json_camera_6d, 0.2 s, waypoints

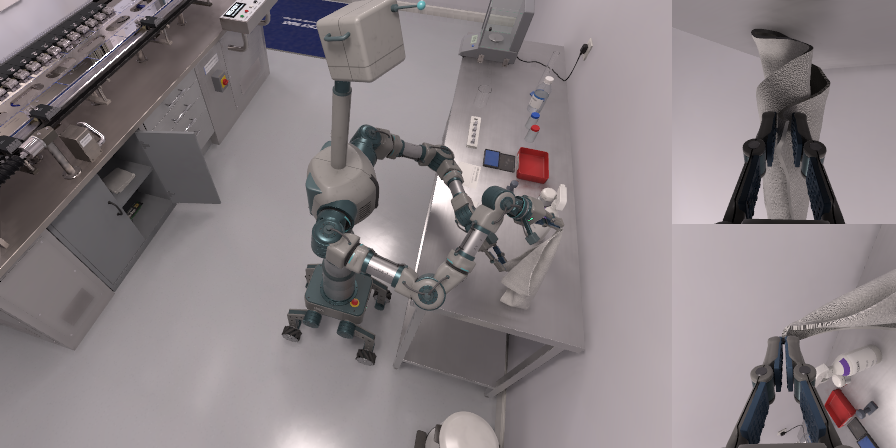R 636 -2 1109, 90 29 32, -42 51 75, 2. L 594 148 1368, 56 82 -9, 79 -50 36, 14. Base. Camera 2213, 0 -58 -81
{"right": {"position": [0.636, -0.002, 1.109], "rotation": [-0.054, 0.811, -0.583, -0.424, 0.510, 0.748], "gripper": 0.002}, "left": {"position": [0.594, 0.148, 1.368], "rotation": [-0.256, 0.272, 0.928, 0.787, -0.499, 0.363], "gripper": 0.014}, "base": [0.000, 0.000, 0.000]}

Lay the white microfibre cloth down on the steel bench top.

{"right": {"position": [0.636, -0.002, 1.109], "rotation": [-0.054, 0.810, -0.584, -0.424, 0.511, 0.747], "gripper": 0.000}, "left": {"position": [0.594, 0.148, 1.367], "rotation": [-0.257, 0.272, 0.928, 0.787, -0.498, 0.364], "gripper": 0.008}, "base": [0.000, 0.000, 0.000]}
